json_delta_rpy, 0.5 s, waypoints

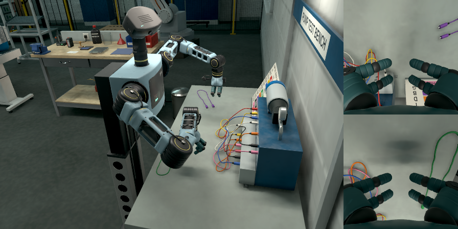R 286 -49 87, 0 0 -100, -100 0 0, 29, tips 19 -22 109, 19 23 109, -19 23 109, -19 -23 109. L 355 392 185, -1 0 -100, 1 100 0, 29, tips 19 22 109, 19 -23 109, -19 -23 109, -19 23 109. Base. Camera 513 -1076 917, -26 83 -50, 96 26 -6

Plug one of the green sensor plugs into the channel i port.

{"right": {"position": {"x": -2.5, "y": 3.6, "z": 0.9}, "rotation": {"roll": -0.2, "pitch": -0.3, "yaw": 0.0}, "thumb": {"thumb_x": 0.0, "thumb_y": 0.2, "thumb_z": -0.8}, "index": {"index_x": 0.0, "index_y": 0.2, "index_z": 0.1}, "middle": {"middle_x": 0.0, "middle_y": 0.2, "middle_z": 0.2}, "ring": {"ring_x": 0.0, "ring_y": 0.1, "ring_z": 0.1}}, "left": {"position": {"x": -2.7, "y": 4.3, "z": -0.3}, "rotation": {"roll": -0.2, "pitch": -0.1, "yaw": 0.0}, "grip": 0.27, "thumb": {"thumb_x": 0.0, "thumb_y": 0.0, "thumb_z": 0.1}, "index": {"index_x": 0.0, "index_y": 0.0, "index_z": 0.1}, "middle": {"middle_x": 0.0, "middle_y": -0.8, "middle_z": 0.7}, "ring": {"ring_x": 0.0, "ring_y": 0.4, "ring_z": 0.3}}, "base": {"forward": -91.7, "left": 94.5, "turn_left": -0.2}}
